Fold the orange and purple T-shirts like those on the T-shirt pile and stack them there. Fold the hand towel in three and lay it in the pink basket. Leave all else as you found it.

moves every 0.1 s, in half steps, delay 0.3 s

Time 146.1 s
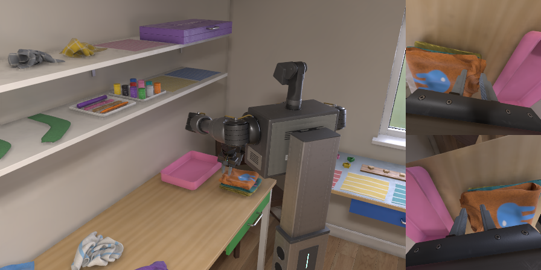C522 R556754766480598492587514454030e620661746 L540754733496597522413486546030e494660692

R532458482 L532458482
R527462483 L527466483
R520472486 L521474488
R511484492 L511484492
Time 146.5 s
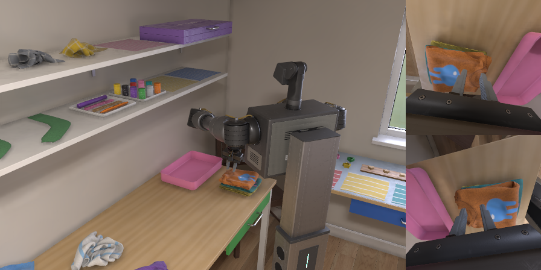C522 R563746763480598492587514453030e631655751 L546746730496597522413486546030e497654695

hold
hold
hold
hold
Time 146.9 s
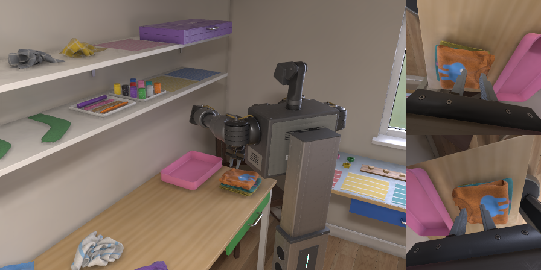C522 R566742761480598492587514453030e636653752 L549742728496597522413486546030e498652696

R509508491498500501503 L512508496500500500503
R518518484498498501494 L524516493502500499495
R531526478497498502500 L538524488503500498500
R539528475497500502487 L547530484506502498488
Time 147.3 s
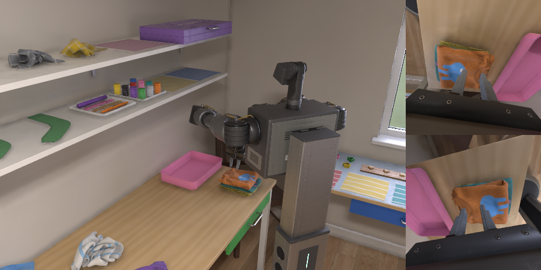C522 R566743760480598491587514453030e636654752 L549743728496597522413486546030e499652696

R540532469495500503500 L548534481
R540534467495500503497 L543536481503500498496
R537536469495500503500 L540536487505500497500
R534540471496500501500 L538540488505500497500
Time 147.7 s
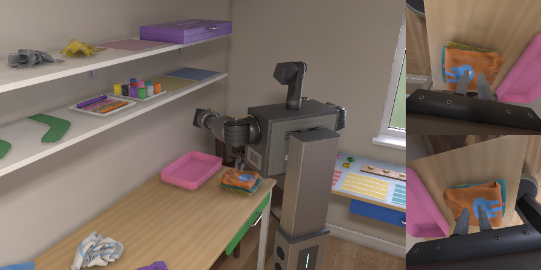C522 R573749755478597489588514454020e644658753 L558749725497597525413486547021e505658697

R527544476494498499500 L532544490
R524548483496498498500 L525552490500500497500e518538494
R519554489498500497500 L519556492499502496500e509536491
R513556494498500497503 L513556494498500494500
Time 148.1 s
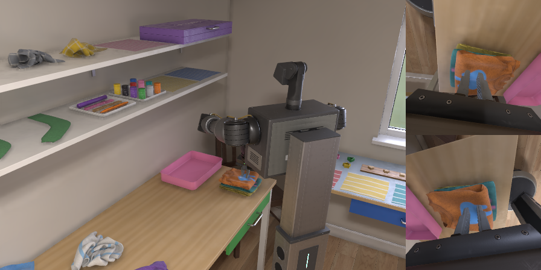C522 R580757749477596485588514454017e651664752 L566757722499596527412486546017e511666697

R509550496498500497500 L508548494
R506536498499500498497 L505534497500500497497
R503520498 L503518498
L500508497
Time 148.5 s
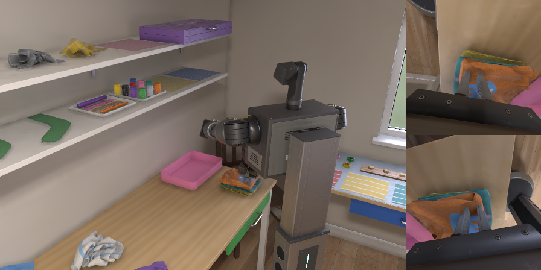C522 R583768748480596483588511454020e651671750 L569768721502597526412489546017e512674695

hold
hold
hold
R503506500500500500505
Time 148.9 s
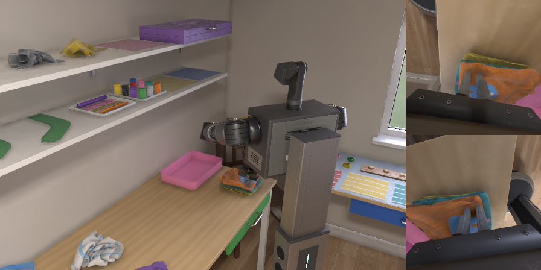C522 R584769747480596484588511454014e650672749 L569769720503596527412490547014e512675694

L497508500498500501505
hold
R500506500500500500497
hold
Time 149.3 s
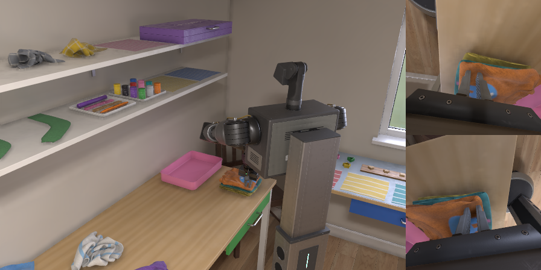C522 R584769747479596484588511454019e651672750 L569769720503596527412490547014e512675694

R502500499 L499500498
R501484502501500502500 L499486498501500504500
R498464504502500503505 L496466501502500506503
R492442503503500505500 L491442504503500505500
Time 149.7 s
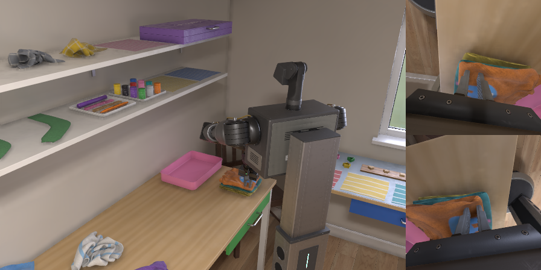C522 R584769747479596484588511454016e651672750 L569769720503596526412490547019e512675694

R486428505503500505509 L485426506503500505503e490442517
R481424508 L479422508e492436516
R478424511500500503503 L478424511501500504504e492430516
R475426513500500503500 L478428513e493420515
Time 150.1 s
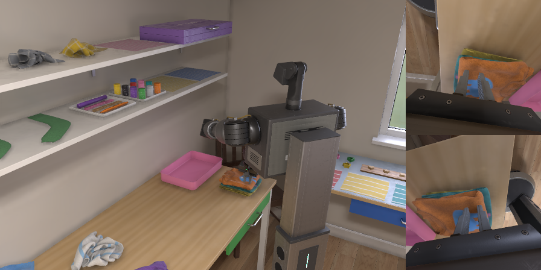C522 R583759748476596486588515454025e654667751 L567759721499596528413486546025e512668697

R478432511502500503500 L478434513502500503500e495426511
R481442511 L481444511e492438506
R486460508 L487460506e500452503
R491480504 L495480503498500501500
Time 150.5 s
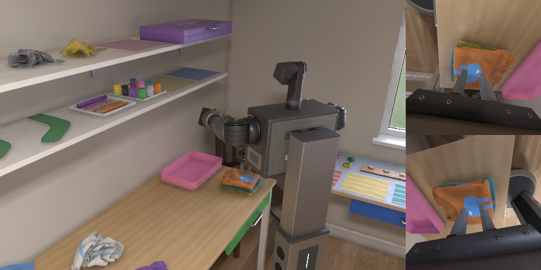C522 R578744751475596487587517454028e653658753 L563744724497596529413483546029e510653700

R497496500498500501505 L498496501498500501505
hold
hold
R500500500500500500497
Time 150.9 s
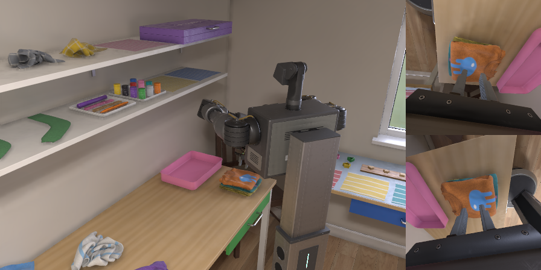C522 R576739752474596487587517454029e652654754 L561739724496596529413483546029e509646700

L500500500500500500497
hold
L500500500
hold
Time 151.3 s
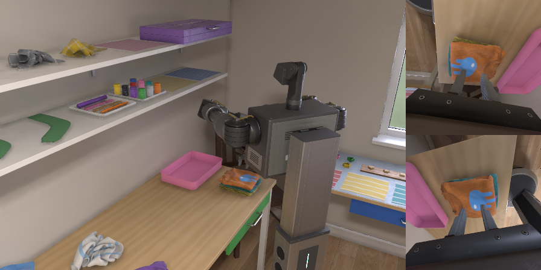C522 R576739752474596487587517454030e652655754 L561739725496596529413483546034e510646700

hold
hold
B501500503
B501500509
B500500517
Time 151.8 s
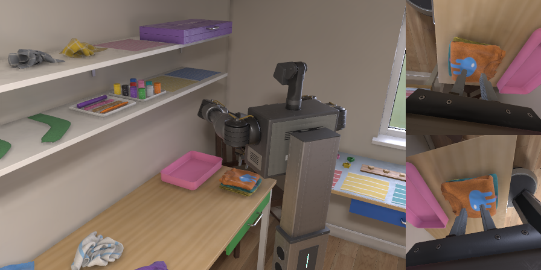C522 R576739752474596487587517454030e652655754 L561739725496596529413483546031e510646700

B499500525
R498498497 B500500532
R498498497 L498498497 B500500539
B500500546
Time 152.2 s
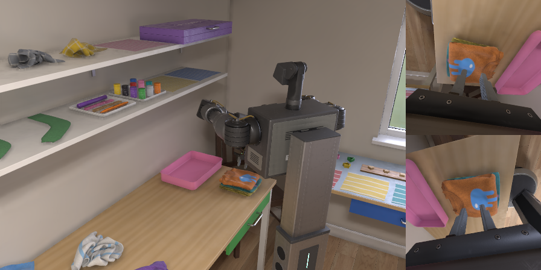C522 R572739751474596486589518457030e646655756 L558739724495596529412483543031e506646696

B500500552
R497500500 B500500559
L499500498 B500500563
B500500569
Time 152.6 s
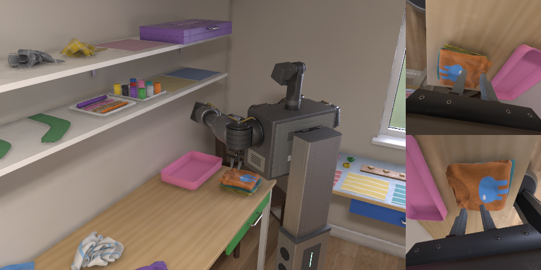C522 R556739746476596483593518468030e628655761 L545739717492596528407483532031e496646683

B500500573
L499500498 B500500577
B500500581
B500500582
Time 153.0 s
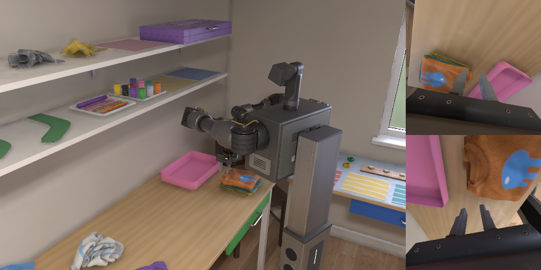C522 R532739735480596478598517486030e599655762 L527739704487596526403483514031e486646660

B500500584
B500500586
B500500585
B500500586
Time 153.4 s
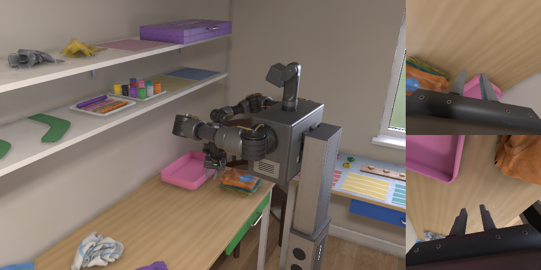C522 R506739714486596474598517510030e564655757 L509739683481596522402483490031e479646630

B500500585
B500500584
B500500581
B500500577
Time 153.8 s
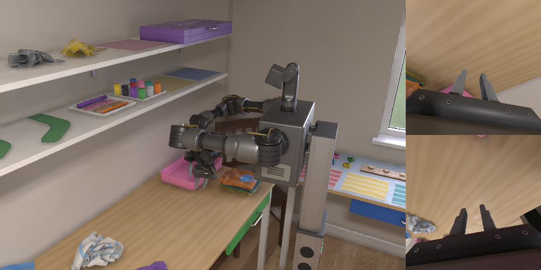C522 R486739687493596472592517534030e531655743 L496739658476596517408483466031e480646599

B500500573
B500500569
B500500565
B500500558
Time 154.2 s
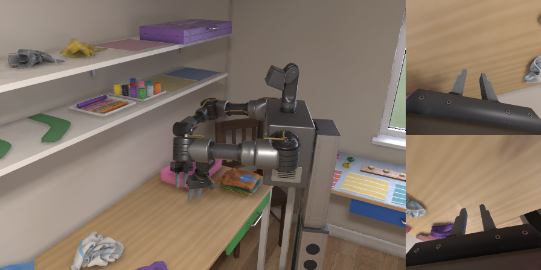C522 R473739657500596471582517555030e504655723 L490739631473596511418483445031e488646571

B500500552
B500500546
B500500540
R501500502 B500500533
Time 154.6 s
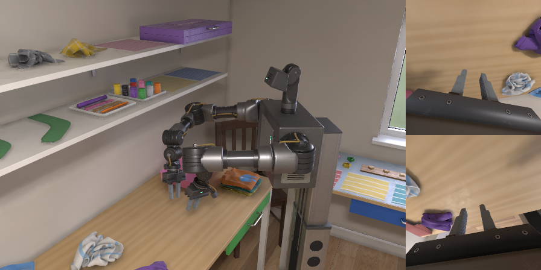C522 R468739632505596471570517569030e487655704 L490739610471596505430483431031e499646552

L500500503 B500500526
R500500503 B500500518
R501500504 L501500504 B500500510
B502500503
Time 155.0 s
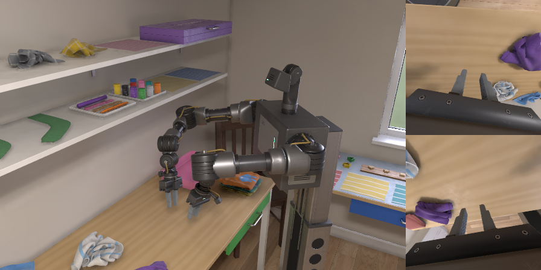C522 R467739617508596472562517577030e479655691 L491739597471596502438483423031e506646541

B512500500
B528500499
B542500499
B550500499
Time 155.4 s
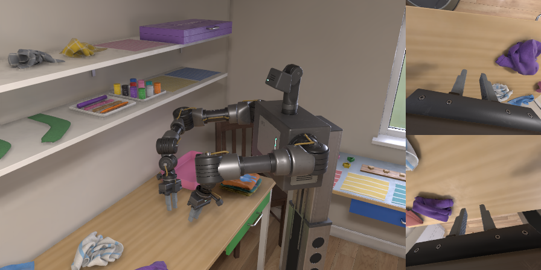C522 R467739614509596472560518578030e476655689 L492739595471596501440483422031e506646540

B551500499
B547500500
B537500500
L508494501 B522500500
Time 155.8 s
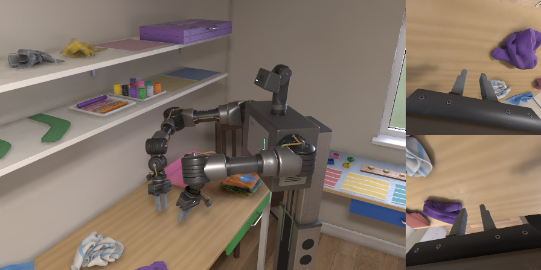C522 R449739610509596472560517578030e457655685 L473739591471596501440483422031e487646535

hold
hold
hold
hold
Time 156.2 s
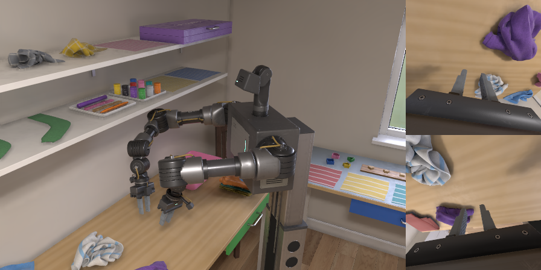C522 R436740607509596472560517578030e447655682 L460739587471596501440483422031e476646533

hold
hold
hold
hold
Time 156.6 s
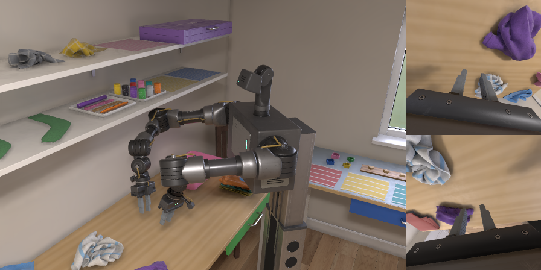C522 R437739607509596472560518578030e447655682 L461739588471596501440483422031e476646533

R508500511500508500504 L507500495499502498500
R512504524501516502503 L508506487499502496505
R518508536501524502500 L512512479500504493500
R523508543501530502500 L516516474500506490504
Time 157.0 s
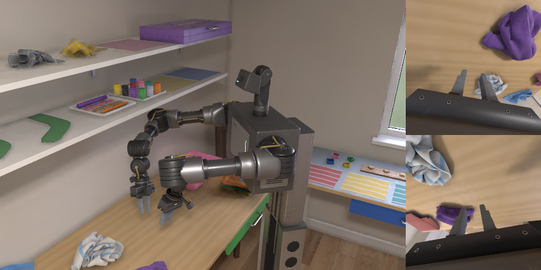C522 R437739607509596472560518578030e447655683 L461739588471596501440483422031e476646532

R528508549501534502500 L520516469499506488500
R530508550501534502503 L518516467497506490500
R526510547503534500500 L517516466499506491500
R522510545503534500505 L517518466499506491503
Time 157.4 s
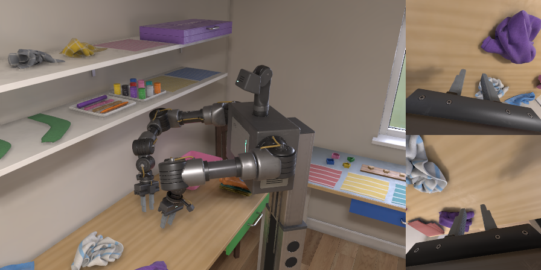C522 R441740615502596472573518566033e450657693 L464741583476597502436486424035e478648527

R521512547503534500500 L518518463499504488500
R523510550502534503500 L516516464499504488505
R523510550502534503500 L516514467500506490500
R523510550503534500503 L515514470499506491500
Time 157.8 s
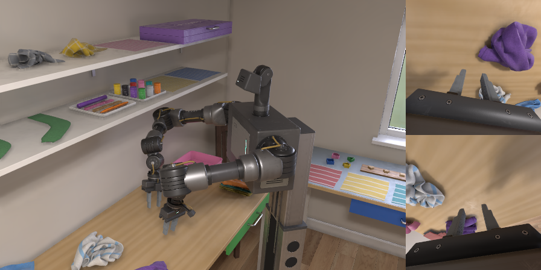C522 R447743626494596474588518544038e453660703 L468745575484599501432490427038e479650520

R522510548503534500500 L515516470497506490500e507500478
R522510548501534502500 L516516467497506490504
R525510549501534502500 L516516467497506490500
R526510547503532500503e511500522 L515516470500506490500
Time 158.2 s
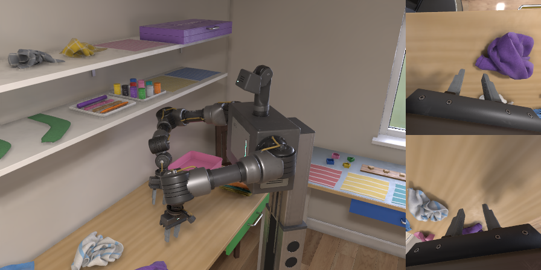C522 R451744635487597477595518524041e457662710 L471748570490600501429494430040e481652514

R522508541504528502500 L513512474499504491500
R515506531501522502500 L511508477500504493500
R508504519 L505504487
hold
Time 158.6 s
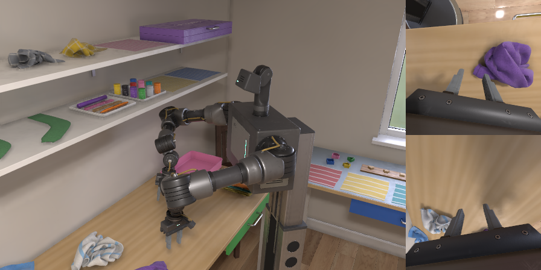C522 R456747645481597483598520499044e459662715 L474752563498600500426499433044e483653510

hold
L500500500
hold
hold
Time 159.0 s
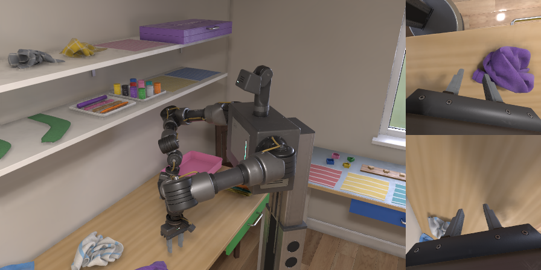C522 R457747648480596484598520494044e460663717 L474752561500600500425500434044e483653508

L486512505500506500500
L471526511500512500500
L456540517500520500500
L448550520498524501503
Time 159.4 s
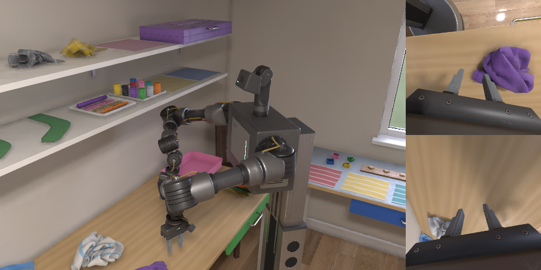C522 R457747648480597484598520494044e460663717 L474753561500600500424500435044e483654509

L450558519498524501500
L459562515501520502500e494534543
L474568509501514502496
R502500499 L486570505
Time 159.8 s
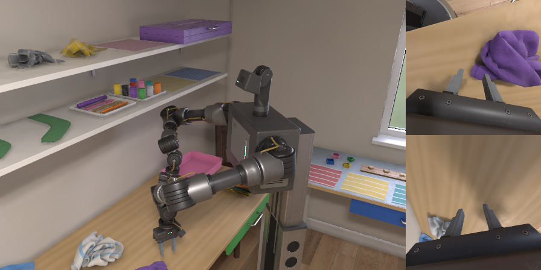C522 R457747648480597484598520494044e460663717 L464763565500600500415500447047e481660517

L494562502
L498550497
L499528498
hold
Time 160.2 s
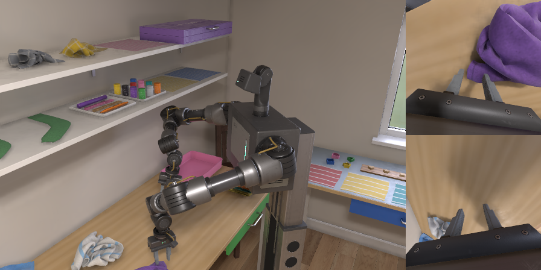C522 R457747648480597484598520494044e460663717 L460776566500600500412500453043e482668524

hold
hold
L500502500
hold
L500504500
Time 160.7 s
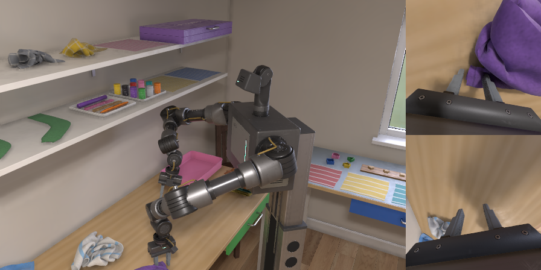C522 R457747648480597484598520494044e460663717 L460780566500600500412500452043e483671524

L500504500
hold
L500502500
L500502500500500500491
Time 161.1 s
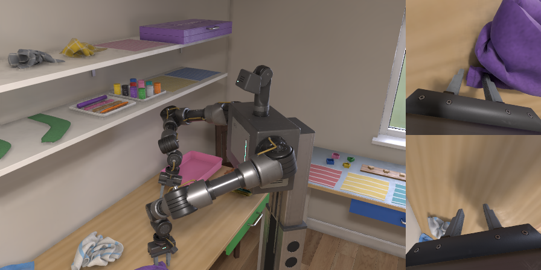C522 R457747648480597484598520494044e460663717 L460780566500600500412500452043e483671525

hold
hold
L502502499
L502504499500500500490
L502504499500500500490
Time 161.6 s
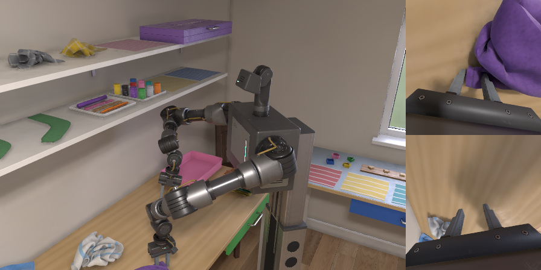C522 R457747648480597484598520494044e460663717 L460781566499600500412499452034e483672525

hold
L501504502
L500504500502500499493
hold
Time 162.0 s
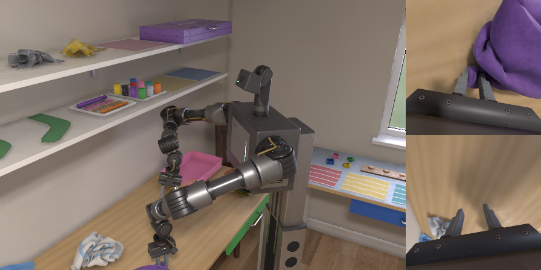C522 R457747648480597484598520494044e460663717 L460781566499600500412499452024e483672525

L500504500500500500492
L503504500499500498500
L503504500499500498493
hold
L503506500
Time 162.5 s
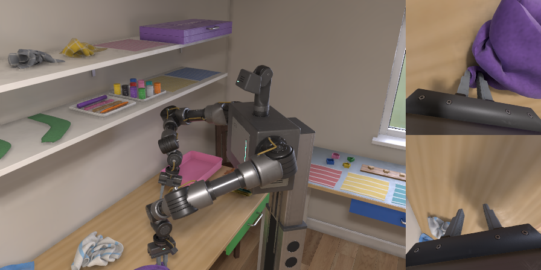C522 R457747648480597484598520494044e460663717 L460781566499600500412499452016e483672525

L503506500502500499500
L503504500502500499495
L503504500502500499495
L500506500
hold
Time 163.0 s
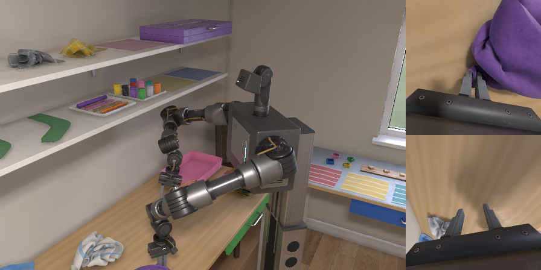C522 R457747648480597484598520494044e460663717 L460781566500600500412500452005e483672525

hold
hold
L500504500
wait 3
L500506500
hold
hold
L502488499
L503468500
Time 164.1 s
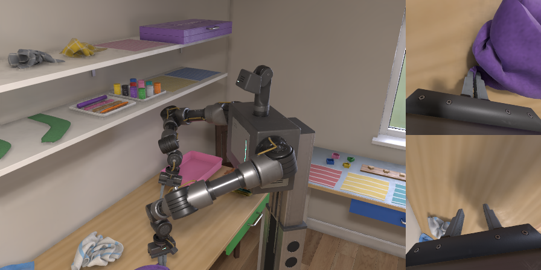C522 R457747648480597484598520494044e460663717 L460781566500600500412500452005e483672525

L501442504
L503424508500500500500
L500416510500500507500
L498418511500500514500e490438483
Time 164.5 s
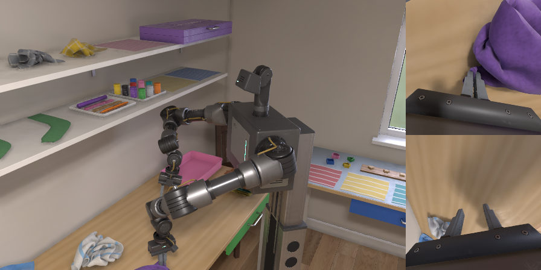C522 R457747648480597484598520494044e460663717 L460775566500600500412500452005e482668523

L499416516499500520500e493442483
L501418519500500524500e494442487
L499420523501500526500
L496422525501500526500
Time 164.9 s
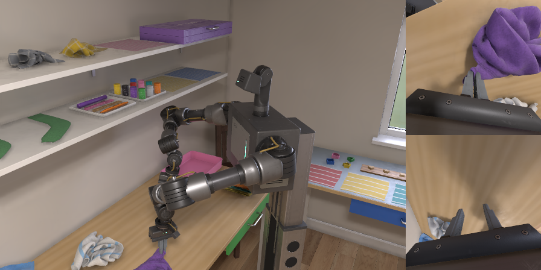C522 R457747648480597484598520494044e460663717 L460758568490600500413492452005e480656518

L493426527501502529500
L492428530499506533500
L493430527497508534500
L493430525496508535500e488444553
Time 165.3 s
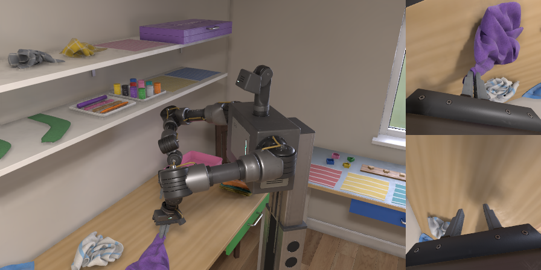C522 R457747648480597484598520494044e460663717 L459742573472596501416476452004e479646519

L493428525497508537500e489424571
L491428526497508534500e494412588
L493438522498506528500e501418590
L497454517498504521500e503444574
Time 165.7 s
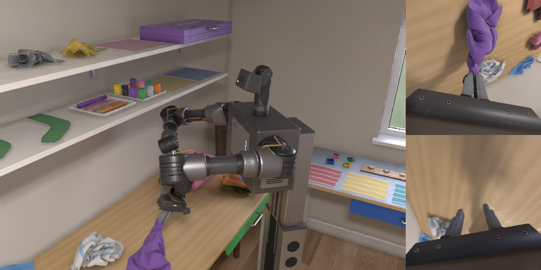C522 R457747647480597484598520494044e460663717 L458727579449586502422455458004e477634529

L500476507499502513500e504474547
L498492501e502490520
Le501500504
hold
